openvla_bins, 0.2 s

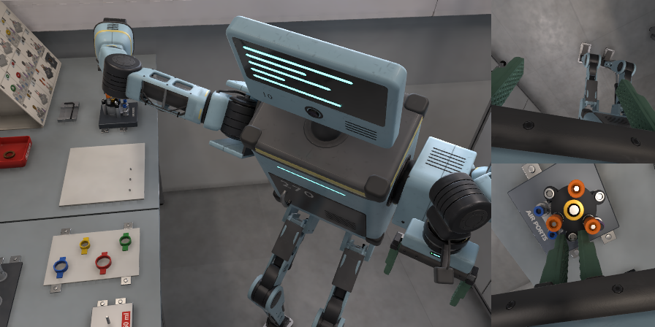R -430 -243 1559, -10 85 51, -99 -13 1, 13. L 318 215 838, -3 75 66, -85 -37 38, 110. Base. Camera 951, 3 -75 -66

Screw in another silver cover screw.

127 128 128 131 99 111 1 128 128 128 128 128 128 255 128 128 128
